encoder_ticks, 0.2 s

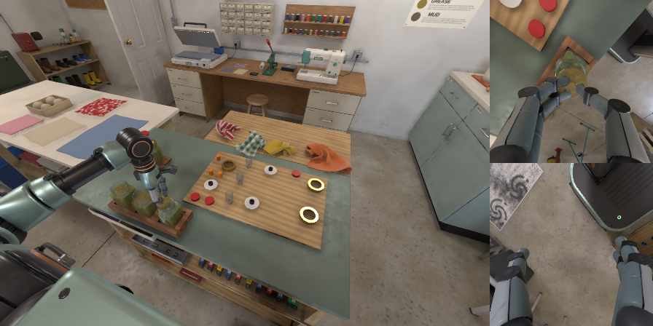R joints -40 8 86 6 -56 -50, 52 -302 638, -18 -4 -98, 61 78 -14, 126, tips 0 -75 146, 12 74 147, -12 74 147. L joints -3 68 112 69 -95 54, 401 452 1037, 0 0 -100, -83 -55 0, 6, tips 0 15 145, 12 -10 146, -12 -7 146. Torso joints 822. Base. Camera 128 28 1588, 67 27 -69, 37 -93 0
1588,2143,3028,2113,1411,1475,126,0,-75,146,12,74,147,-12,74,147,2019,2826,3319,2832,962,2659,6,0,15,145,12,-10,146,-12,-7,146,822,0,0,2048

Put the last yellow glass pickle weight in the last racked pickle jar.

1587,2141,3030,2111,1410,1476,126,0,-75,146,12,74,147,-12,74,147,2017,2828,3316,2834,965,2658,1,0,2,139,12,4,140,-12,2,142,822,0,0,2048
